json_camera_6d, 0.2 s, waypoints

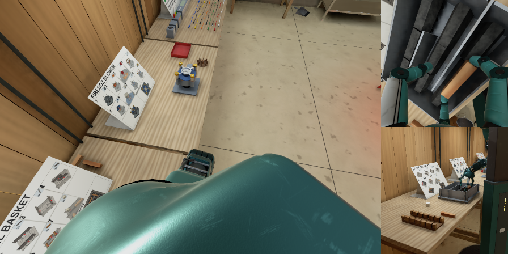R -185 440 624, -30 45 84, 93 32 17, 94, tips 0 -37 153, 56 33 152, -55 32 153. Base. Camera 855, 0 -52 -86
{"arm": {"position": [-0.185, 0.440, 0.624], "rotation": [0.192, -0.837, 0.512, 0.934, 0.317, 0.167], "gripper": 0.094, "thumb": [0.000, -0.037, 0.153], "index": [0.056, 0.033, 0.152], "middle": [-0.055, 0.032, 0.153]}, "base": [0.000, 0.000, 0.000]}

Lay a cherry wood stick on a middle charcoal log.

{"arm": {"position": [-0.185, 0.442, 0.627], "rotation": [0.192, -0.837, 0.512, 0.934, 0.316, 0.167], "gripper": 0.079, "thumb": [0.000, -0.036, 0.153], "index": [0.047, 0.027, 0.153], "middle": [-0.046, 0.027, 0.153]}, "base": [0.000, 0.000, 0.000]}
